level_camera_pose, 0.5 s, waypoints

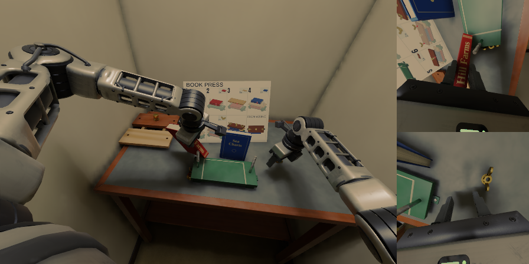R 308 483 394, -8 98 17, 90 0 45, 44. L -15 373 403, 0 91 41, -56 34 -76, 28. Base. Head 26 40. Camera 542, 0 64 77, 100 0 0
R577621349492598517590500545044 L496593351500591541444534424028 B500500500 E500500

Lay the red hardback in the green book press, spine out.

R577621348 L518596330549571551448571452000
